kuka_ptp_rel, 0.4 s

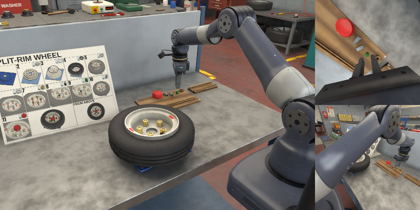R joints 5 66 40 0 74 -65, 692 -59 58, 0 1 -100, 86 -52 0, 22. Torso joints 530. Base. Camera -202 661 573, 73 -49 -48, -55 -83 2

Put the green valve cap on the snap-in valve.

PTP_REL {A1 -0.12, A2 -0.07, A3 0.14, A4 0.00, A5 -0.07, A6 0.12}
